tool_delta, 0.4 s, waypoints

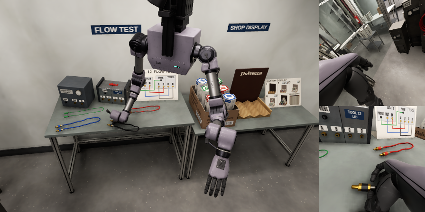R -332 1191 1395, -41 90 16, 56 11 82, 12, tips 15 27 108, 23 66 110, 5 43 74, -11 40 66, -27 38 59. L 262 842 588, 0 100 0, 39 0 92, 96, tips 15 12 123, 26 -105 124, 5 -106 125, -16 -106 122, -40 -102 103. Base. Camera 1191, 2 59 81, 100 -3 0

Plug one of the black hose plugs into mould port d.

R498501503500500500499t500500500i500500500m500500499r500500500l500500500 L500500500500500500500 B500500500
